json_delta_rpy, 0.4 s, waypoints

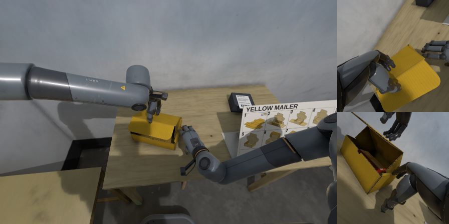R 463 -89 70, 44 11 -89, 86 21 46, 93, tips 17 -8 123, 29 101 125, 6 101 125, -18 102 122. L 522 54 197, -29 9 -95, -91 28 31, 50, tips 17 -14 124, 27 -80 125, 6 -80 124, -16 -80 121. Base. Head -2 49. Camera 127 -2 670, 66 -2 -75, -3 -100 0

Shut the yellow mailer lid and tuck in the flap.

{"right": {"position": {"x": -1.2, "y": -0.1, "z": -7.3}, "rotation": {"roll": -0.5, "pitch": 1.2, "yaw": 0.2}, "grip": 0.81, "thumb": {"thumb_x": 0.1, "thumb_y": 0.5, "thumb_z": 0.1}, "index": {"index_x": -0.9, "index_y": -8.2, "index_z": 2.6}, "middle": {"middle_x": 0.0, "middle_y": 0.2, "middle_z": 0.0}, "ring": {"ring_x": 0.4, "ring_y": 0.2, "ring_z": 0.0}}, "left": {"position": {"x": -12.3, "y": 5.3, "z": -17.5}, "rotation": {"roll": -3.2, "pitch": -10.0, "yaw": 0.3}, "thumb": {"thumb_x": 0.1, "thumb_y": -0.1, "thumb_z": 0.0}, "index": {"index_x": 0.1, "index_y": -0.6, "index_z": 0.0}, "middle": {"middle_x": 0.0, "middle_y": -0.6, "middle_z": 0.1}, "ring": {"ring_x": 0.4, "ring_y": 0.6, "ring_z": 0.0}}, "head": {"pan": 0.1, "tilt": 0.0}}
